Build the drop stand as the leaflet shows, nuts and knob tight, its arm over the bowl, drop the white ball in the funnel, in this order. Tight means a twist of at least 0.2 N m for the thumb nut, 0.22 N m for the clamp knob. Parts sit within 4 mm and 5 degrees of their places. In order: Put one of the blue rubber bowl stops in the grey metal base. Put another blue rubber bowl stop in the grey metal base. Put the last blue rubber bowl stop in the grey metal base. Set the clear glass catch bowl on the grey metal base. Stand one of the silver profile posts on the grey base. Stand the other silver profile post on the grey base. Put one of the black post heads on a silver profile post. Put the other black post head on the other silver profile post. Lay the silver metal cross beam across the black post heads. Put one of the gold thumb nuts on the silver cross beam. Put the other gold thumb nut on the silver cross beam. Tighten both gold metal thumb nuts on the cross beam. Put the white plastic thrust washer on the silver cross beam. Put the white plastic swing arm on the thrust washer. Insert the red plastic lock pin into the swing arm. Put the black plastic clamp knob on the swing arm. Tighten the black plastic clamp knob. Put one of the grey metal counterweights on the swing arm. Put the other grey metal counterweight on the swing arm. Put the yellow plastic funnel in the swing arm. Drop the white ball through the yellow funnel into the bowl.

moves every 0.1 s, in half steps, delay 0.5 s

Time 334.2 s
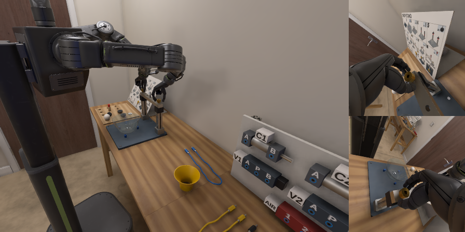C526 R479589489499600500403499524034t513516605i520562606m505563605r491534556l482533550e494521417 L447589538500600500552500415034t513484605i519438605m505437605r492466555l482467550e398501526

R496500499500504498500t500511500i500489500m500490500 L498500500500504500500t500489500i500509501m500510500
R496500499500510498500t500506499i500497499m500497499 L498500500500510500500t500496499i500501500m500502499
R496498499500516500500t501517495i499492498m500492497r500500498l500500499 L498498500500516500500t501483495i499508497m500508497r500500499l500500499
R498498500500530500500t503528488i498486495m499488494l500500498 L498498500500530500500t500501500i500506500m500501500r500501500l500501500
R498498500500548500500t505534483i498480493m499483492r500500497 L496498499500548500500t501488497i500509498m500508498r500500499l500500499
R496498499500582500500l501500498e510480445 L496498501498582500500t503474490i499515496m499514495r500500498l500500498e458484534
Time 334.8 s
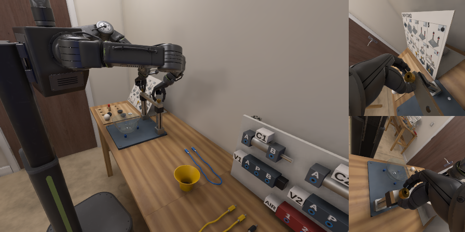C526 R479589489499600500403499524033t513516605i520562606m505563605r491534556l482533550e494521417 L447589538500600500552500415034t513484605i519438605m505437605r492466555l482467550e398501526

R496498499500608500500t506533483i497480492m500483492r500500498l501501498 L496498501498608500500t504463481i498518492m499517491e433492555
R496496499500614500500r500500498 L496498499498614500500m499516492r500500498l501500498e421502562
R496496499500606500500t507533483r500500498l500500498 L494498499500606498500t503464481i496518493m500518492r500500498l501499498e416518564
R496496499502594500500i496480492r500500498l500500498e497428493 L496498499500594498500r500500498e413532561
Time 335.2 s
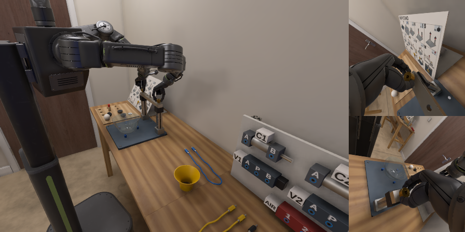C526 R478589490500600500405500532017t512525604i520556605m505555604r491534554l482533549e494521415 L447589538500600500545501410020t513476604i519444605m505444605r492466555l482467549e398501526

R497496497502586500500e495438503 L496498499500586498500t503466482r500500498l500500498e409540558
R494498499502580502500r500501498l500500498e499480494 L496498501500582498500t502468484i499518493m502516492r500500498l500500498e413548551
R492498498502578502500e503532476 L496498501500580498500t500470486i499517494m502515493r500500498e419540542
R496498501502582500500t508532484m499484493r500501498l500501499e506564473 L496498501500582498500t498473488i499515494m501513494r500500498l500499498e425536533
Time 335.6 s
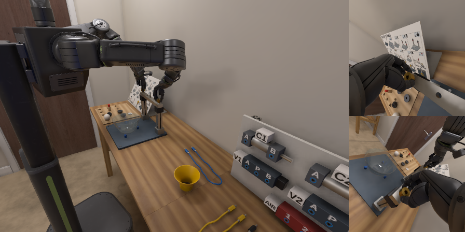C526 R479589489501600499433501574016t511527603i521555605m505555604r492534552l482534546e496516406 L447589538499600500495500400015t514475604i522448605m503446604r492466553l482467547e389498533

R500498500500600498500 L498498500498598500500t498475489i498513495m500512494
R502496500500618498500 L496500499498616502500t497476491i498512496m500511495r499499498e430514521
R502496502502618498500t507531485i496481493m501486494r500501499 L496498501498616500500t498477491i498511496l500499499e450506514
R500496502502604498500t506530485e494530554 L496498501498602498500
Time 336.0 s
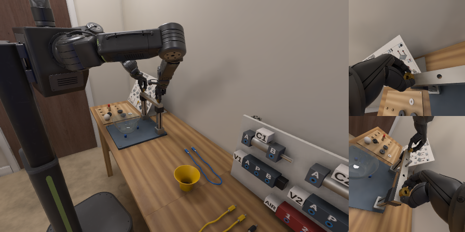C526 R478589489500600499478501597016t511526603i521555605m505555604r492534550l482534544e495506404 L447589538500600500447500415016t516474604i519446605m503447605r492466550l482466545e376504542

R498498502502588498500t506530486i496481493m501488494e493514562 L497498503499586496500t501476491r500499499e500484498
R498498500500582498500t505529486i497482493r500501499e490498574 L499498504501578496500t502474489i498512496m500514494
R498500498500586498500e487476587 L501498504501582496500t502472488i498513496m500515494r500499500
R496498499498590500500t504528487e474440611 L500498502500588498500t502471487i498513495r500499500
